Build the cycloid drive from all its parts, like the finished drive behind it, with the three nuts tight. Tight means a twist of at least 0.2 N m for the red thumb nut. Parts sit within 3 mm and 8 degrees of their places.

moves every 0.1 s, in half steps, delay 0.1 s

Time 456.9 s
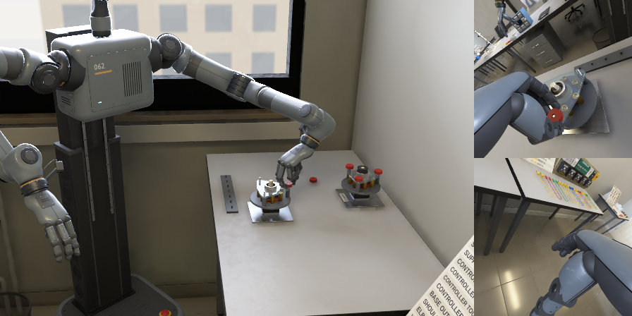C524 R396680531500600500571500429096t517487622i529606623m506607625r482607621e319572578 L549691642499600500590501543019t516472623i525436625m506436624r487458557e509630710

L501498502502570499500t501491498i499507498r500499500
L500498503502542499500t500496499i500503499m500502499
Lt500501500i500499500m500499500r500501500
L500498503500488500500r500501500
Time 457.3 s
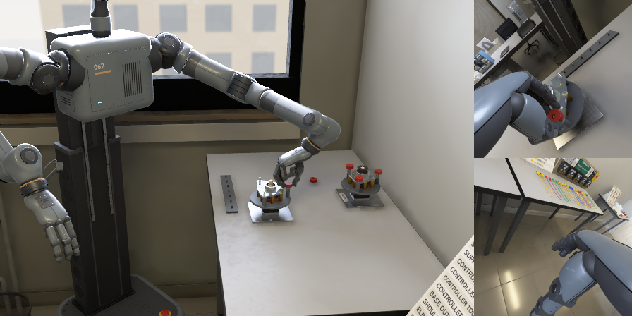C524 R396680531500600500571500429096t517487622i529606623m506607625r482607621e319572578 L549691642499600501600501502021t516473623i525436625m506435624r486457556e510627695

L500500500500470500500t500501500i500498500m500498500
L498500501500442500500t500502500i500497500m500498500
L500500500500414497500t500504500i500495500m500496500e495518592
L498500501499398498500t501505500i501494500m500495500r500501505
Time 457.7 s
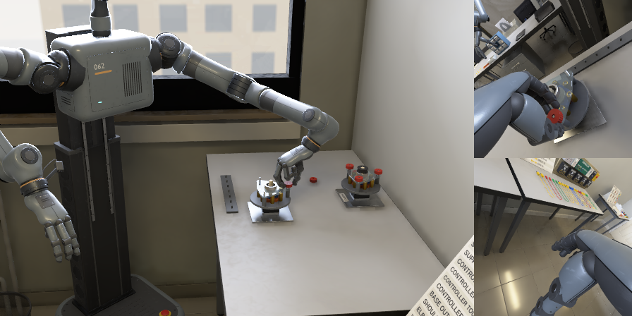C524 R396680531500600500571500429096t517487622i529606623m506607625r482607621e319572577 L549691642499600501595500532026t516475623i525433625m506432625r487458557e510628701

L498498501498396501500t501503500r500502506
L498498501498396501500r500502506
L499500498499394498500r500500505
L498500497499396498500r500500504
